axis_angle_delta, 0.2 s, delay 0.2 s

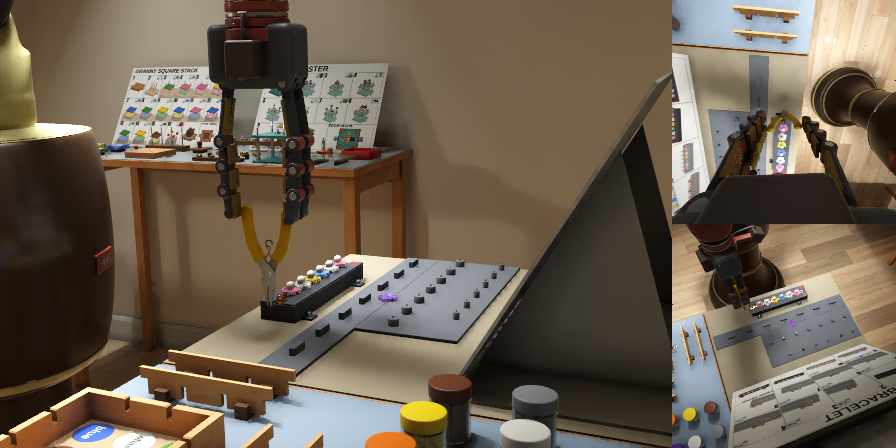R 485 -258 142, -1 0 -100, -97 22 1, 58. Camera 636 -1063 287, -9 97 -21, 100 9 -2

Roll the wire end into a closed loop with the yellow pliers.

position: 0.1 0.0 -0.3; rotation: -0.04 -0.16 -0.99 3.1; gripper: 5.8
